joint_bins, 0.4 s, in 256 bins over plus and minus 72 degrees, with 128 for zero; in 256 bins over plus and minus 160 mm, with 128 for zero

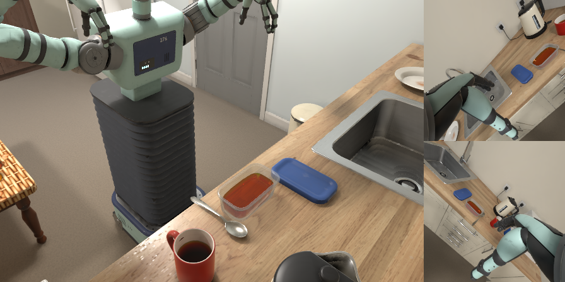R joints 25 115 41 111 155 -119 84, 342 -320 357, 1 4 -100, 100 -1 1, 81, tips 13 -10 103, 20 89 104, 5 89 105. L joints 130 54 -71 92 129 -117 106, 503 65 334, 0 0 -100, -100 0 0, 81, tips 13 10 103, 18 -89 104, 3 -90 105. Torso joints 205. Camera 1048 -659 616, -56 57 -60, 71 70 0

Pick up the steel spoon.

118 130 123 125 107 166 119 255 128 128 128 128 128 128 128 128 128 128 128 128 128 128 128 128 255 128 128 128 128 128 128 128 128 128 128
